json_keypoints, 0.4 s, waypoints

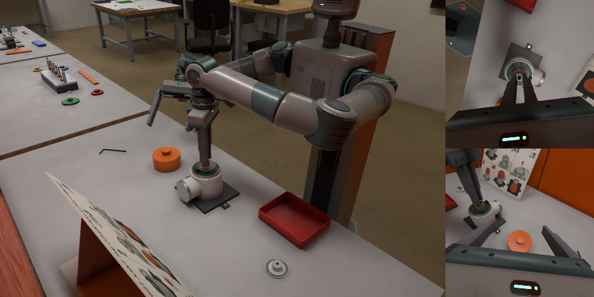R 681 -81 158, 60 58 -55, 69 -72 0, 128. L 650 123 134, -1 0 -100, 74 67 0, 16. Base. Camera 1019 852 665, -43 -73 -52, -86 51 0
{"right": {"points": [608.5, -150.7, 224.3, 629.4, -28.0, 158.1, 731.8, -134.6, 158.0]}, "left": {"points": [650.3, 123.5, 254.4, 662.9, 135.4, 134.3, 636.5, 111.5, 134.5]}, "base": [0.0, 0.0, 0.000]}

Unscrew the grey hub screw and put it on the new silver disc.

{"right": {"points": [608.3, -150.6, 224.4, 629.3, -28.0, 158.2, 731.6, -134.5, 158.1]}, "left": {"points": [649.9, 122.8, 253.6, 655.2, 130.8, 133.6, 643.2, 114.8, 133.6]}}
